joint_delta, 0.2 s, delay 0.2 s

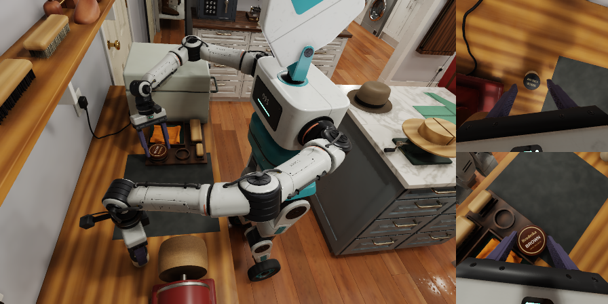R joints 92 39 -104 81 -67 71 -74, 504 -155 59, -12 32 -94, 94 35 0, 81. L joints 100 27 -116 56 109 -78 37, 607 263 88, 0 0 -100, 23 -97 0, 80. Torso joints 399. Base. Camera 529 623 830, -29 -65 -71, -95 30 11

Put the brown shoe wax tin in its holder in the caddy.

R483496497494492485494490 B500500500
